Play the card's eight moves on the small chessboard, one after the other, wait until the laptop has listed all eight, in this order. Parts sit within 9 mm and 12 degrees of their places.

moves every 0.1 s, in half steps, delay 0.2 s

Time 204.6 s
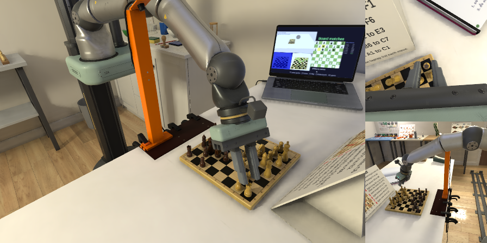C532 R530594333518589457407500462020e475510429

R500502500
R500510500
R500518500
R500520498
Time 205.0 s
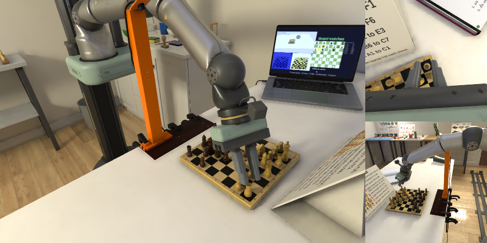C532 R531595333518588456407500463020e475510429

R500518498
R500514500
R500508502500500500497
R500504500
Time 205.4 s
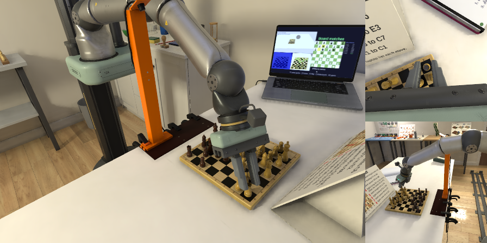C532 R531599332517588457407500463020e475513429

R500504500500500500497
hold
R500500500500500500497
hold
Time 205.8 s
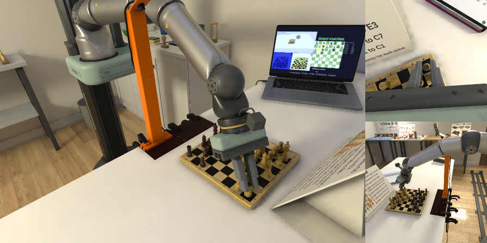C532 R530600332517588457407500463014e475514429

R500500500500500500497
hold
hold
R507490504500496500500
R512478509500490500500
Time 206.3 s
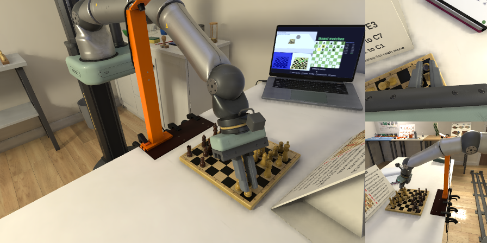C532 R531600333517588457407500463011e475514429

R521466517500480500500
R529460525500472500500
R534470529500470500500
R532486528500472500500
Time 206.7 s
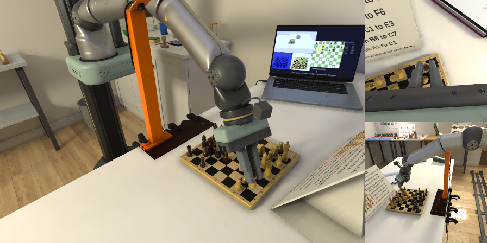C532 R535593336524588459414500450011e475507430

R524496520500480500500
R514498511500488500500
R507500506500494500500
hold
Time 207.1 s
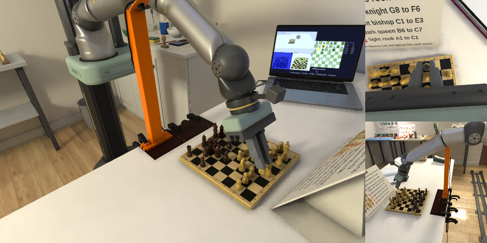C532 R541591341530588463423499436011e474504430

R500500500
hold
R500502500
R500512500
R500522500
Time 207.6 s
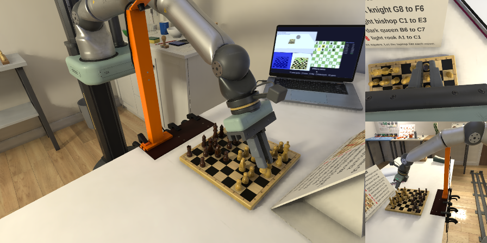C532 R541591341530588464423500436011e474504429

R500526500
R500524500
R500520500
R500518500
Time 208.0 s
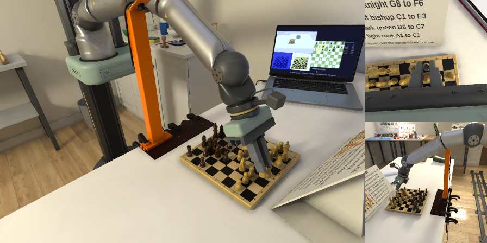C532 R541596341530588464423500436011e474507429

R500514500
R500510500
hold
R500502500500500500505
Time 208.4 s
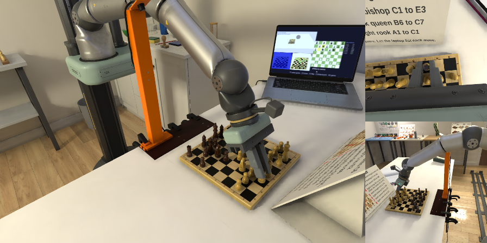C532 R541599341530588464423500436011e474510428

hold
hold
hold
hold
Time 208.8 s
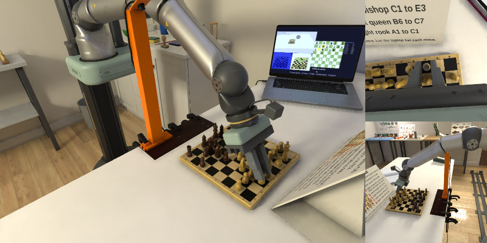C532 R541599341530588464423500436016e474510428

hold
R500490500
R500476500
R500454500e502470509
R500434502e501456513
R496422507502500500500e497444514
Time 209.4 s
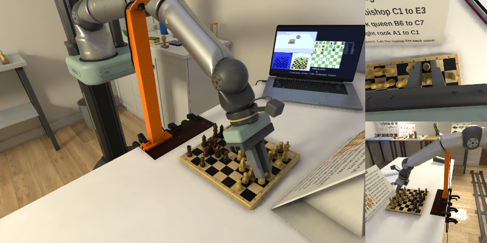C532 R541594341530588464423500436016e474506429

R487418513503500503500
R472422532507500506500
R455432551512500509540
R444450565514500511540
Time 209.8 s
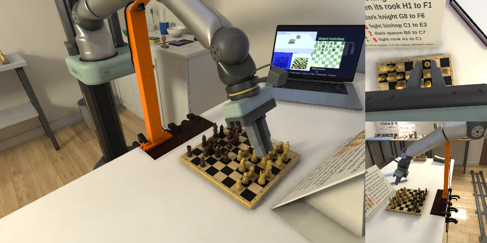C532 R537576345528590466423500436016e472490434

R436470573515500514540
R438486574515500514523
R441498566516500512500
R456502547512500509500
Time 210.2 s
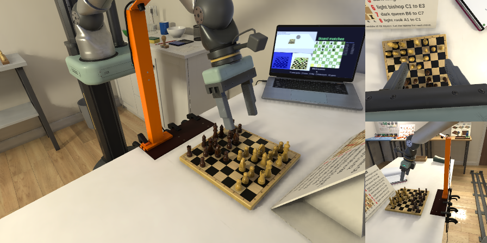C532 R524568360520595476423500436080e468472442

R475502529507500506500
R489504514503500505500
hold
hold
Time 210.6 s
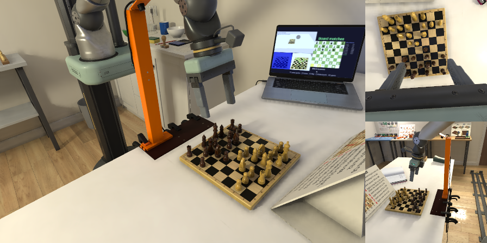C532 R518569367516597481423500436080e466467445

R500500500
hold
hold
hold
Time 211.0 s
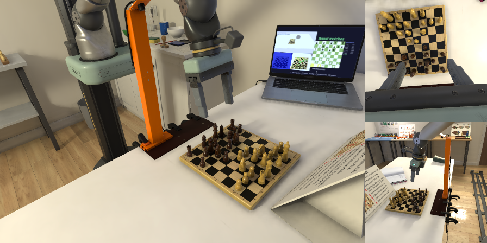C532 R518569368515597481423500436080e466468445

hold
hold
hold
hold
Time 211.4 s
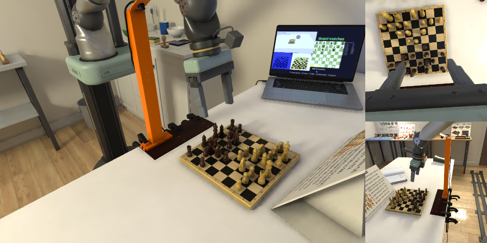C532 R518569368515597481423500436080e466468445

hold
hold
hold
hold
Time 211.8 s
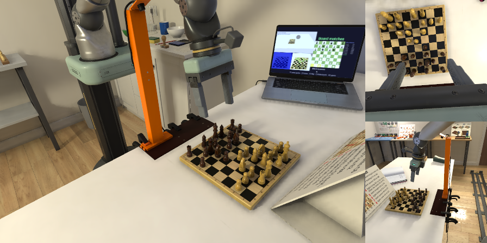C532 R518569368515597481423500436080e466468445

hold
hold
hold
hold
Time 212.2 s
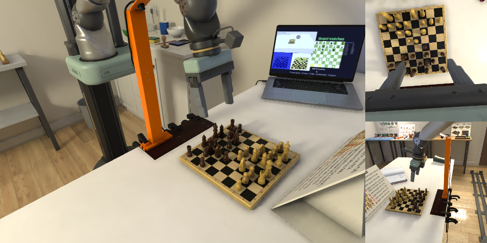C532 R518569368515597481423500436080e466468445

done
